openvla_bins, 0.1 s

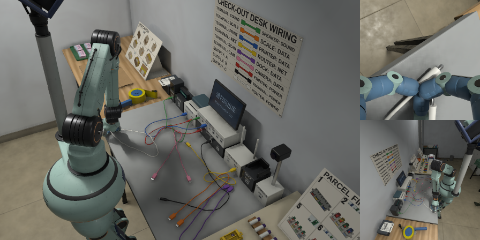R -391 59 1666, -26 40 88, 52 -71 48, 2, tips 0 -10 132, 7 3 128, -7 6 133. Base. Camera 1112, 0 -77 -63

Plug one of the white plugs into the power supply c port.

128 124 125 128 128 128 0 128 128 128 128 128 128 128 128 128 128 128 128
